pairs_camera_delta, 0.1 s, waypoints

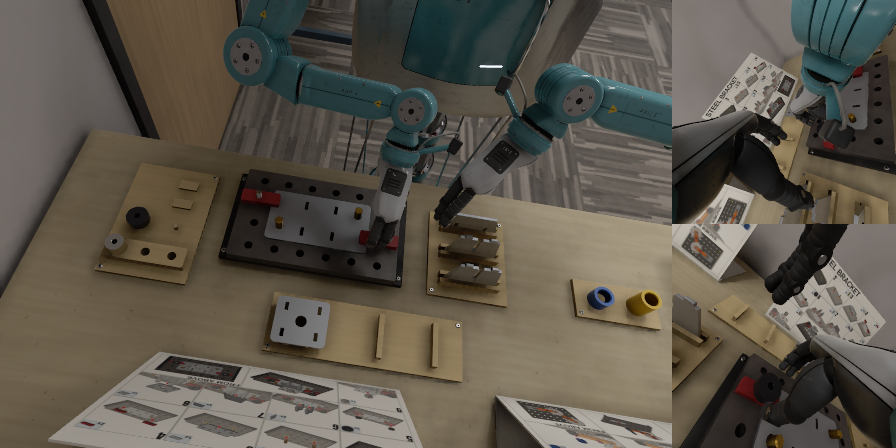R 86 4 811, -10 49 87, -31 81 -49, 57, tips 15 11 124, 21 82 125, 4 83 126. L 211 -37 736, -10 48 87, 73 -56 39, 83, tips 15 2 125, 24 -96 125, 7 -96 125. Base. Camera 800, 10 -48 -87

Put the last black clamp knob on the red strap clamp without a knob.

R: position x=-48 y=-9 z=-8 rotation rx=+0.3 ry=+0.6 rz=+0.6 grip=+1 thumb thumb_x=+0 thumb_y=+0 thumb_z=+0 index index_x=+0 index_y=+0 index_z=+0 middle middle_x=+0 middle_y=-1 middle_z=+0 | L: position x=+0 y=+0 z=+0 rotation rx=+0.1 ry=-0.3 rz=-0.6 grip=-1 thumb thumb_x=+0 thumb_y=+0 thumb_z=+0 index index_x=+0 index_y=+0 index_z=+0 middle middle_x=+0 middle_y=+0 middle_z=+0 | base forward=+0 left=+0 turn_left=+0.0
